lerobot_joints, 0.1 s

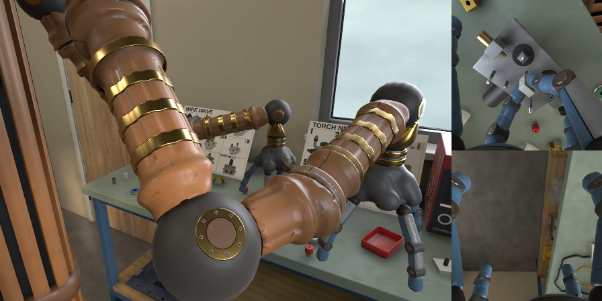R joints -77 -48 89 115 50 -105 29, 457 -560 207, 0 0 -100, 93 -38 0, 195, tips 0 -110 179, 109 0 179, 0 109 179, -109 0 179. L joints -32 27 -10 78 5 -103 64, 587 -168 101, 0 0 -100, -93 -38 0, 5, tips 0 13 178, 120 0 176, 0 -12 178, -115 0 177. Torso joints 581. Base. Camera -91 -793 606, 57 74 -35, 79 -61 -1
{"right_j1.pos": -77.2, "right_j2.pos": -47.7, "right_j3.pos": 88.8, "right_j4.pos": 114.8, "right_j5.pos": 49.9, "right_j6.pos": -105.5, "right_j7.pos": 28.9, "right_grip.pos": 100, "right_thumb_x.pos": 0.0, "right_thumb_y.pos": -109.6, "right_thumb_z.pos": 178.9, "right_index_x.pos": 109.4, "right_index_y.pos": 0.0, "right_index_z.pos": 179.0, "right_middle_x.pos": 0.0, "right_middle_y.pos": 109.4, "right_middle_z.pos": 179.0, "right_ring_x.pos": -109.4, "right_ring_y.pos": 0.0, "right_ring_z.pos": 179.0, "left_j1.pos": -32.3, "left_j2.pos": 26.6, "left_j3.pos": -9.6, "left_j4.pos": 77.5, "left_j5.pos": 4.6, "left_j6.pos": -103.5, "left_j7.pos": 64.3, "left_grip.pos": 3, "left_thumb_x.pos": 0.0, "left_thumb_y.pos": 12.8, "left_thumb_z.pos": 177.9, "left_index_x.pos": 119.8, "left_index_y.pos": 0.0, "left_index_z.pos": 175.8, "left_middle_x.pos": -0.1, "left_middle_y.pos": -11.8, "left_middle_z.pos": 177.8, "left_ring_x.pos": -115.4, "left_ring_y.pos": 0.0, "left_ring_z.pos": 177.4, "t1.pos": 581.0, "forward.pos": 0.0, "left.pos": 0.0, "turn_left.pos": 0.0}

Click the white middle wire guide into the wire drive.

{"right_j1.pos": -77.2, "right_j2.pos": -47.7, "right_j3.pos": 88.8, "right_j4.pos": 114.8, "right_j5.pos": 49.9, "right_j6.pos": -105.5, "right_j7.pos": 28.9, "right_grip.pos": 100, "right_thumb_x.pos": 0.0, "right_thumb_y.pos": -109.6, "right_thumb_z.pos": 178.9, "right_index_x.pos": 109.3, "right_index_y.pos": -0.1, "right_index_z.pos": 179.0, "right_middle_x.pos": 0.0, "right_middle_y.pos": 109.3, "right_middle_z.pos": 179.0, "right_ring_x.pos": -109.3, "right_ring_y.pos": -0.1, "right_ring_z.pos": 179.0, "left_j1.pos": -32.3, "left_j2.pos": 26.5, "left_j3.pos": -9.7, "left_j4.pos": 77.5, "left_j5.pos": 4.6, "left_j6.pos": -103.3, "left_j7.pos": 64.3, "left_grip.pos": 0, "left_thumb_x.pos": 0.0, "left_thumb_y.pos": -10.1, "left_thumb_z.pos": 162.8, "left_index_x.pos": 120.1, "left_index_y.pos": 0.0, "left_index_z.pos": 175.6, "left_middle_x.pos": -0.1, "left_middle_y.pos": 21.0, "left_middle_z.pos": 153.0, "left_ring_x.pos": -116.0, "left_ring_y.pos": 0.0, "left_ring_z.pos": 177.1, "t1.pos": 581.0, "forward.pos": 0.1, "left.pos": -0.1, "turn_left.pos": 0.0}
